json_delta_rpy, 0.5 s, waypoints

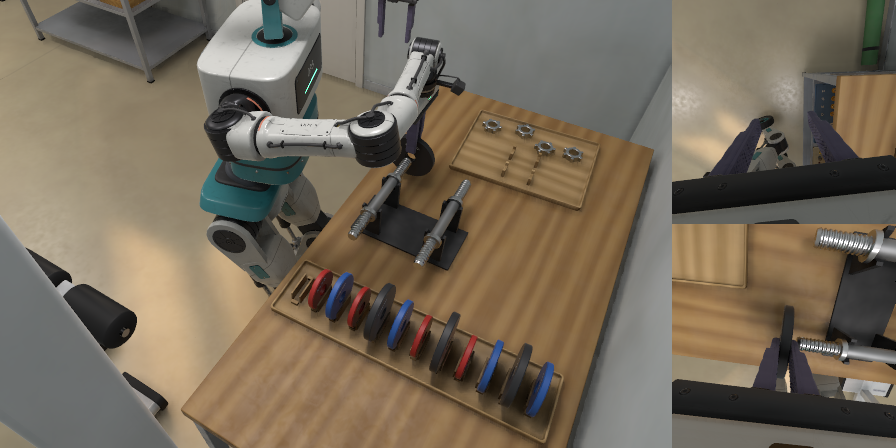R 401 27 122, 0 0 -100, -28 -96 0, 15. L 270 481 157, 0 0 -100, 98 -17 0, 75. Base. Camera 470 -989 988, -17 63 -76, 97 25 -1

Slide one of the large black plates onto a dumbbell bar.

{"right": {"position": {"x": -3.8, "y": -9.2, "z": 4.0}, "grip": 0.00}, "left": {"position": {"x": -1.5, "y": -0.4, "z": 0.2}, "rotation": {"roll": 0.4, "pitch": 0.2, "yaw": 0.1}}}
